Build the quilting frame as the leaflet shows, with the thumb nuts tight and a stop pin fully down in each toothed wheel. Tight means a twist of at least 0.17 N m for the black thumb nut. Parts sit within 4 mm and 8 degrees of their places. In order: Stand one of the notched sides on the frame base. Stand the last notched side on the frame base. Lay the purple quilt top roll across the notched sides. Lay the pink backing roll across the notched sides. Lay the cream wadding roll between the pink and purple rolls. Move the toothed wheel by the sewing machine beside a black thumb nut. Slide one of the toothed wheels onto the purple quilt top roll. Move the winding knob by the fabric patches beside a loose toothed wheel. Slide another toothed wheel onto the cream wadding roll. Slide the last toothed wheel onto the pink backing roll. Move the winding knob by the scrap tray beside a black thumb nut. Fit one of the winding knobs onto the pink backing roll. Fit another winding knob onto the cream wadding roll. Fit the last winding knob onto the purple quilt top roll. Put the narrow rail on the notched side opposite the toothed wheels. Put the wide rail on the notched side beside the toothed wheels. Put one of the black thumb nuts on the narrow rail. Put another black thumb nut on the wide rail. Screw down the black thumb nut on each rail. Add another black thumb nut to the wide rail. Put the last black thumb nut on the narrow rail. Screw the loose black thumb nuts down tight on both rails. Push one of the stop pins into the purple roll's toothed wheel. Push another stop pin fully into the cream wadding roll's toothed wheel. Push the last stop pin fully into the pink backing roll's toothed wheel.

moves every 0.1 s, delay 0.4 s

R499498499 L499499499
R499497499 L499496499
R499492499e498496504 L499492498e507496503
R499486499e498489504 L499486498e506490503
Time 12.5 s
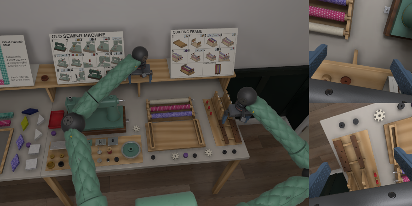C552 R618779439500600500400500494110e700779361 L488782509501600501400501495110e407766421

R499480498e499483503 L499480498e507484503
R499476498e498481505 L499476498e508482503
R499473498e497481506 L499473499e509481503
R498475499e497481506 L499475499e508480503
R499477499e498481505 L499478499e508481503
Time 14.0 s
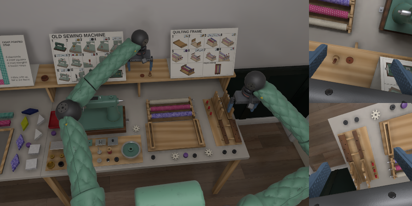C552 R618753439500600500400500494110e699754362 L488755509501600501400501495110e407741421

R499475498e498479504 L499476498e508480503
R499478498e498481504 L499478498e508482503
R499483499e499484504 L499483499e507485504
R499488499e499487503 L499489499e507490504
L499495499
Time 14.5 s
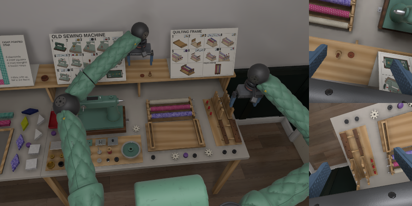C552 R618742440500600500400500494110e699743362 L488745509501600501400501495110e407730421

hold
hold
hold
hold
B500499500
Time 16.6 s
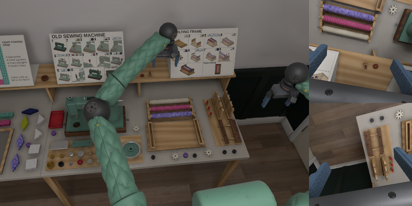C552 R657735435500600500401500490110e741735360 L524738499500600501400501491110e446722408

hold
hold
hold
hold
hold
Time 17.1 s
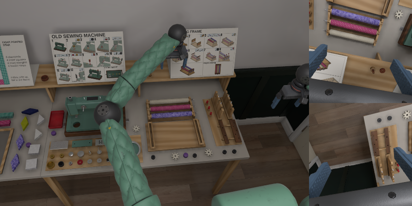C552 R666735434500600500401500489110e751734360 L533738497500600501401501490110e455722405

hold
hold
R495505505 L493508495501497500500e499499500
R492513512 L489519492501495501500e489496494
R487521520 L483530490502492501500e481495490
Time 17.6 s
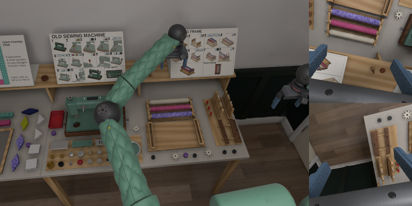C552 R666735434500600500401500489110e751735359 L533738497500600501401501490110e456722405

R483526527500500500496 L480537489502489501496e479504490
R481531531 L476543488502487501500e477517490
R480533534501500500487 L475546487502486501491e477523490
R480533533 L476548486503487501500
R481533532501500500489 L476548486503487501492
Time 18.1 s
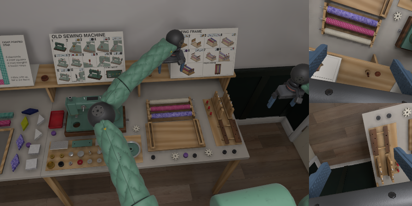C552 R663741439500600500401500489110e749736363 L529746494499600503402499483110e448720401

R481533533 L476546486502487501500
R480532534501500500489 L476543485502487502491
R478534535 L474545484503487502500
R478534534500500500490 L473546484503487501492
R478533533e473513529 L473549483502486501500
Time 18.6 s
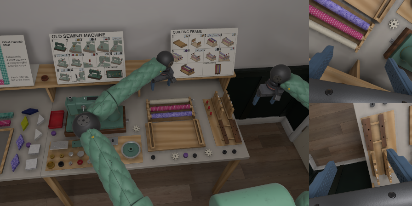C552 R653759457500600500401500489086e741742376 L516772488495600507409499459090e433730393

R480532531501500500489e474513526 L475549483502487502492
R481533530e474514525 L476547484503487502500
R481535530501500500491 L475548485503487501497
R481534532 L474546485503487501500
R480533534501500500497 L473545484503487502500
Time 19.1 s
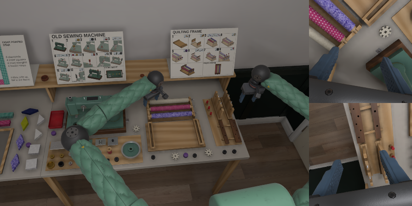C552 R642778476500600499401500489065e730748389 L503797480490599510422498437073e421741384

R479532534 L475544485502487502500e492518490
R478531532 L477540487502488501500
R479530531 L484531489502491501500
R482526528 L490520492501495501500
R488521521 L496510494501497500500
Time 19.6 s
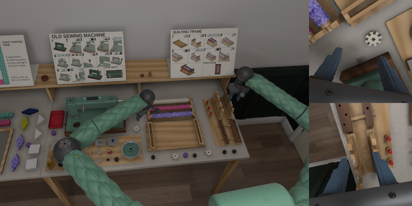C552 R632797494500600499401500489042e717755401 L490823472484598512439500420062e412753375

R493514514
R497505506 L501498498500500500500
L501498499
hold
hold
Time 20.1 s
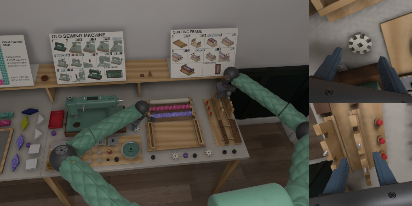C552 R622813509500600499401500489042e702762411 L482839468481598512452501412062e408758370

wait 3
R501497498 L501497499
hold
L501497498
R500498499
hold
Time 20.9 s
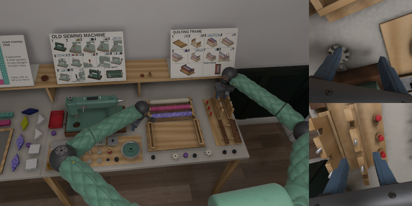C552 R621815511500600500401500489042e700763412 L482839467481598511452501412062e408758370

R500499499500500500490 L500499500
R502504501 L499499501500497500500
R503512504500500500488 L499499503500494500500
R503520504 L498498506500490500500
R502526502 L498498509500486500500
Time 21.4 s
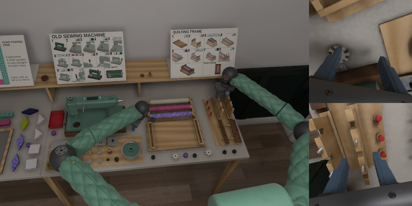C552 R621815511500600500401500489042e701763411 L483838467481598511452501412062e408758370

R501527500 L497498510500483501500
R500525499 L498498509500483501500
R499520499 L498498509501482500500
R499514499 L497498509501483500500
R500508499 L496498509500483500500
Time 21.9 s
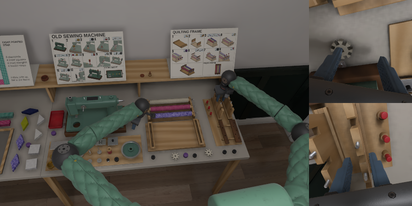C552 R622825513500600500401500489030e699766412 L482838471479598508468501405062e410759373

R500503499501500500470 L496499510500482500500
L497499509500483500500
L498498508500485500500
L498498507501488500500
L499498505501492500500
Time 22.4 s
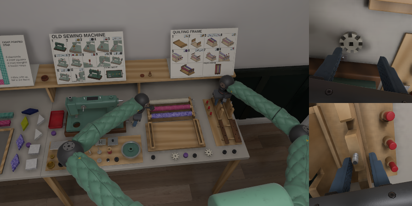C552 R622834513500600500401500489030e698770411 L480838477478597501500501400062e415760377

L500498502500495500500
hold
R501498499500500499500 L500498499
hold
hold
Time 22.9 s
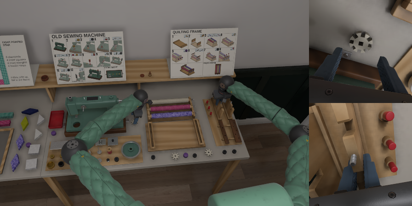C552 R622834513500600501401500489012e699771411 L479838481478598496523501403062e418762380

hold
L502506500500500500496
L504513500500500500494
L504517500
L502516500
L500515499
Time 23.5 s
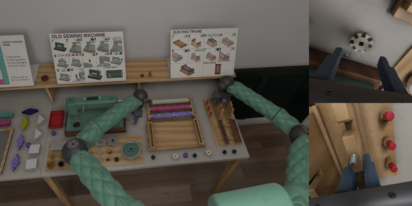C552 R622834513500600501401500489012e699771411 L479838481478598495524501403062e418762380

L498511498
L498506498
L499502499
hold
hold
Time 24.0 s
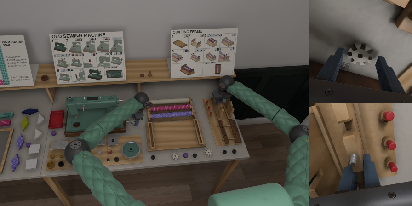C552 R622834513500600501401500489012e699771411 L481847481478597495524500403056e420766382

L500498499500500500460
L500498499500500500460
L500498499500500500460
L501499499501500500490
L501499499501500500490
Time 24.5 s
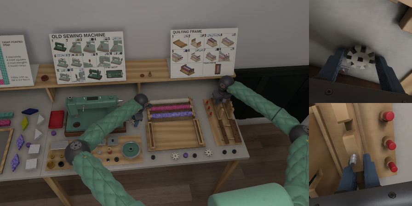C552 R622834513500600501401500489012e699771411 L480849481478598495524501403056e420767381

L500499499500500500490
hold
hold
hold
hold
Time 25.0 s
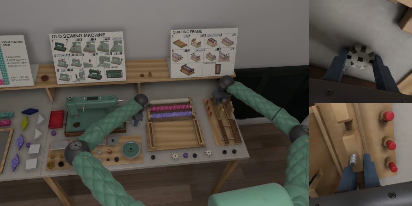C552 R622834513500600501401500489012e699771411 L480849481478598496524501403044e420767381

R502488499 L501489497
R501478499 L502480492500501500500e501493502
R497468496 L506476478500504500500e494490496
R489465490 L509478464500507500500
R475469481 L507479454500510500500
R464475475 L502478451500511500500
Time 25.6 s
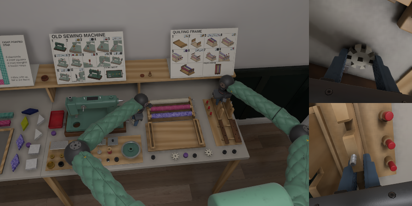C552 R622832513500600500401500489012e699770411 L480846481478598496524501403044e420766381

R458481472 L496479449499512500500
R457483473 L490481449499513500500
R457488473 L483484451499514500500
R457491473 L476486453499514500500
R454494473 L470487456499514500500
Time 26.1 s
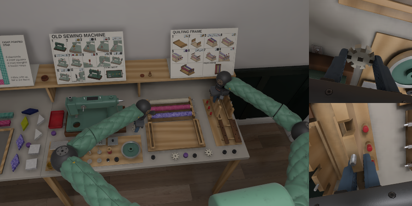C552 R610817504501600501401501489012e699764412 L483835459477597500507502400044e409760371

R452495474 L466488458499514500500e473490454
R453496474 L465489460500514500500e476490453
R455497475 L465490462500514500500e478490452
R455499475 L465490462499514500500
R453501475 L465488462499514500500
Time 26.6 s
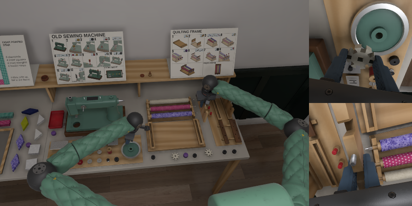C552 R586813490501600501401501489012e690764417 L471828434478597505481501402044e393755349

R455502477 L468489463500512500500
R454505477 L471491463500511500500
R455506478 L480493471500509500500
R453508478 L489495480500506501500
R454508480 L496497491
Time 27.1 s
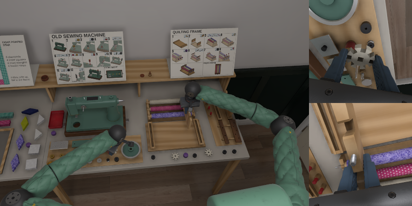C552 R560813477501600501401501489012e676766422 L451823414481598511456501410044e380749318

R454507480
R454506480 L501498499
R454506479 L502498499500500500500
R457506479
R460507481
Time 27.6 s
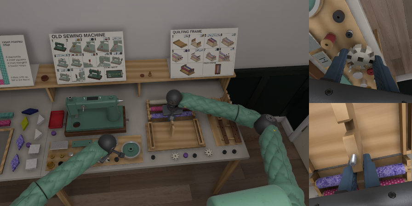C552 R535817466501600500401501489012e656770427 L443821403481597513446501416044e377747299

R468505485
R480503491500500501500 L501498499
R492500497
hold
hold
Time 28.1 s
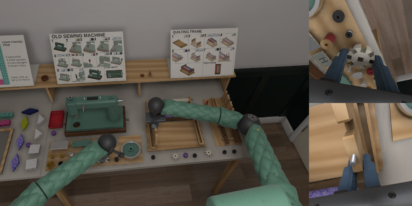C552 R511822455501600500401501489012e635772429 L443821403482597513446501416044e376747299

hold
hold
R504501501
R506505502
R506505501
R504503500
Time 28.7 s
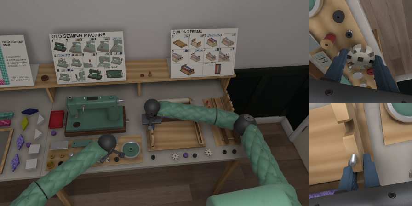C552 R507823454500600500401500489012e630773429 L443821403481597513446501416044e377747299

R502501500
R500500499
R500500499 L501498499
R500500498
R501501498
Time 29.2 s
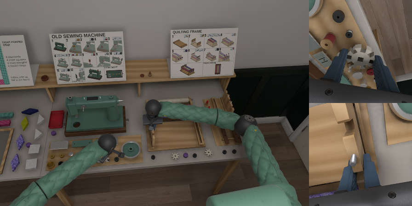C552 R509825455500600500401500489012e632774428 L443821403482597513446501416044e376747299

R501502497
R502503498
R502504498
hold
hold
R502501499
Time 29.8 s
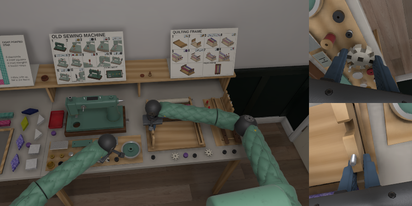C552 R509826455500600501401501489012e632774428 L443821403482597513446501416044e377747299

R503499499
R503499500
R501499500
hold
R499500499
hold
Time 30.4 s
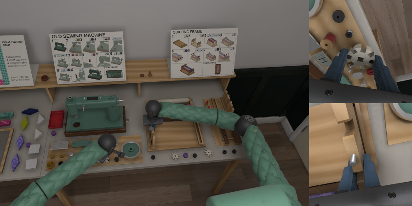C552 R509826455500600501401500489012e632774428 L443821403482597513446501416044e377748299

R499500498
R500500497
R501501497
R503501498
hold
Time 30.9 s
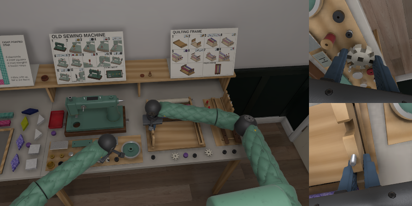C552 R509826455501600501401501489012e631774428 L443821403482597513446501416044e377747299

R503502499
R503502499
R502504499
R501506499
hold
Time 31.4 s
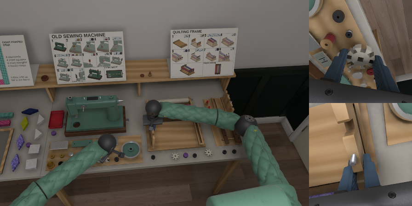C552 R509826455500600500401500489012e632774428 L443821403482597513446501416044e376747299

hold
R502500499
R502495499
R502490499
R502486499
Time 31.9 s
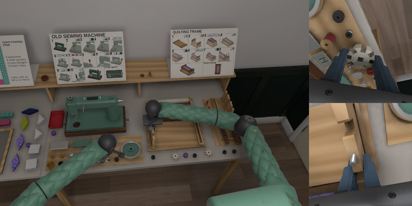C552 R509826455500600501401500489012e632774428 L443821403482597513446501416044e377747299

R502489498
hold
R501498499
hold
hold
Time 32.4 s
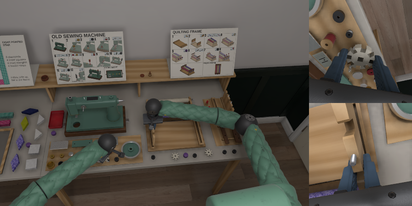C552 R509822455500600500401500489012e632773429 L443821403482597513446501416044e376748299

hold
R500500499500501500500
R498503499
R498504499
R499503500
R500503500
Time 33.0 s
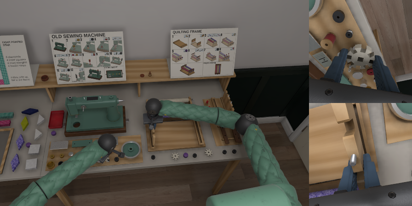C552 R509822455500600500401500489012e632772429 L443821403482597513446501416044e377747299

R502502499
R501500500
R500499500
R499499499
R499499498
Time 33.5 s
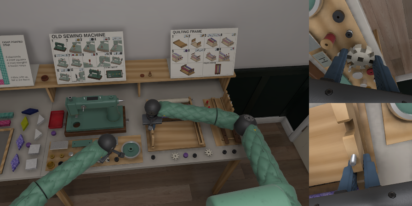C552 R508825455501600500401501490012e631774428 L443821403482597513446501416044e377747299

R500499497
R502499498
R503499499
R503500500
R501500501
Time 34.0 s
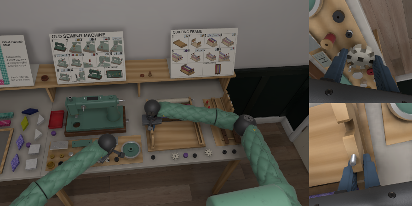C552 R508826455501600500401501490012e631774428 L443821403482597513446501416044e377747299

R500500502500500499500
R500501500
hold
R501501498
R502502497
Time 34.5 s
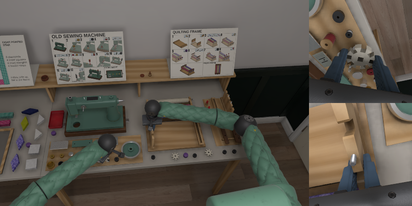C552 R508826455500600500401500490012e631774428 L443821403482597513446501416044e376747299

R502503498
R502504499
hold
hold
hold
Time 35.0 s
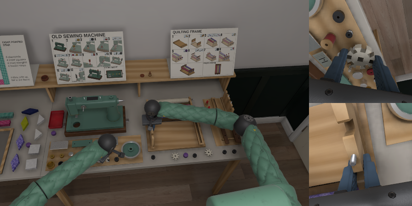C552 R508826455501600500401501490012e631774428 L443821403482597513446501416044e377747299

R502501500
R503499500
hold
R501498500
hold
R500498500
R499499500
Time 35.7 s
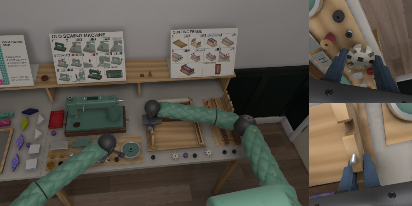C552 R508826455501600500401501490012e631774428 L443821403482597513446501416044e377748299

R499499499
R500499498
R501499498
R502500498
R503500498
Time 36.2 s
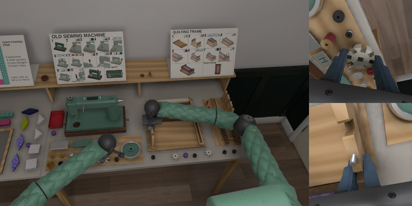C552 R508826455501600500401501490012e630774428 L443821403482597513446501416044e376747299

R503500499
R502501500
R501501500
R500501500
R500500499
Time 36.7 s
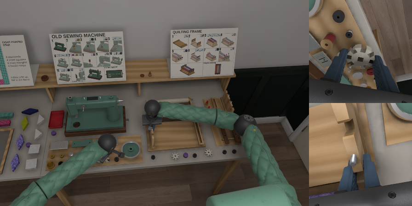C552 R508826455501600500401501490012e631774428 L443821403482597513446501416044e376747299

hold
hold
hold
R501502499e495509497
R501505499e494510497
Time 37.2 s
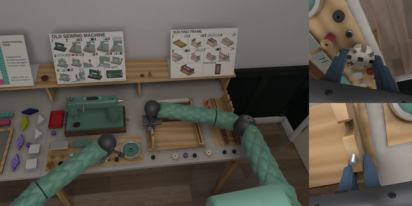C552 R508827455501600500401501490012e631774428 L443821403482597513446501416044e377747299

R501507500
R501505500
R501502499
R500501499500500500518
R500501499
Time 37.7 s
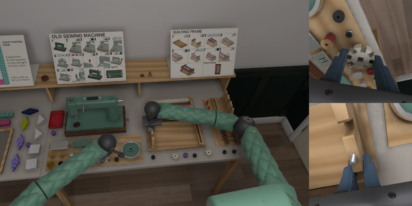C552 R508829455501600500401501490012e631776428 L443821403482597513446501416044e377747299

hold
hold
hold
hold
hold
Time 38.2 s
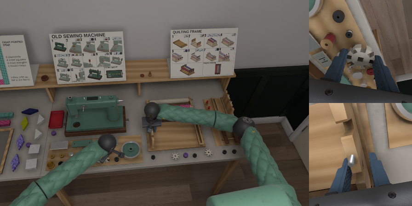C552 R508831455501600500401501489030e630777427 L443821403482597513446501416044e377747299

R501487500
R501475500
R502461500
R505457501
R521463509
R539476515
R550482519
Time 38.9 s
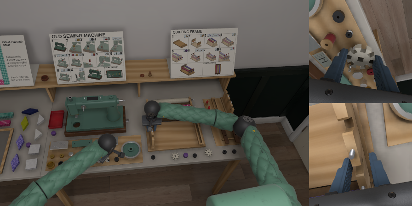C552 R508826455501600500401501490030e630775428 L443821403482597513446501416044e377747299

R551484517
R551485518e536497496
R550486520500500500500e534497495
R552487520e535496494
R552487520500500500505e534495493
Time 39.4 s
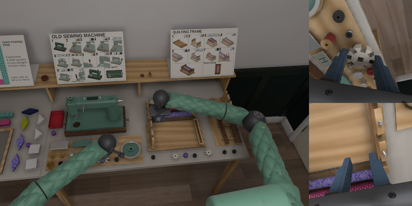C552 R522810461501600500401501489030e643766429 L443821403482597513446501416044e377747299

R551488519
R551489519
R552492519
R552494520
R552497521
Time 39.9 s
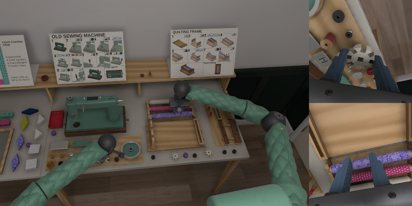C552 R549804472501600500401501489033e665763426 L443821403482597513446501416044e376747298

R551501522500500500503
R549504523
R547506524500500500505
R548509525
R550512526
